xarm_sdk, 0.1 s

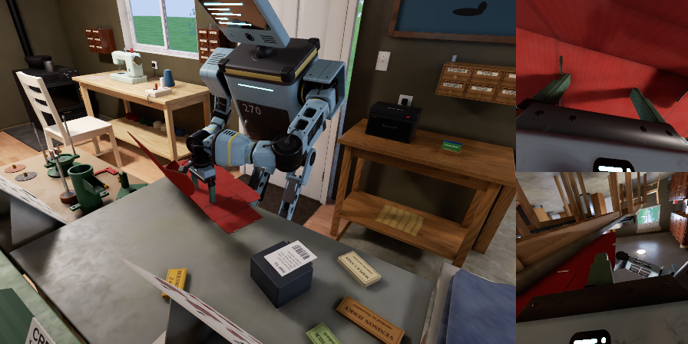R 267 -130 779, 40 92 -4, -92 40 1, 0. L 466 -12 815, 0 0 -100, -24 -97 0, 109. Base. Camera 1112 695 1424, -72 -50 -48, -58 81 2
right.set_servo_cartesian([266.9, -130.0, 779.4, 171.9, 87.8, -121.8])
right.set_gripper_position(0)
left.set_servo_cartesian([466.0, -11.7, 814.8, -180.0, -0.2, -14.0])
left.set_gripper_position(844)
base.move(0.0, 0.0, 0.0)

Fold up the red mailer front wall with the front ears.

right.set_servo_cartesian([268.1, -128.9, 788.4, 170.2, 87.8, -123.5])
left.set_servo_cartesian([466.1, -11.8, 799.8, -179.8, -0.1, -14.0])
left.set_gripper_position(847)
base.move(0.0, -0.1, 0.0)
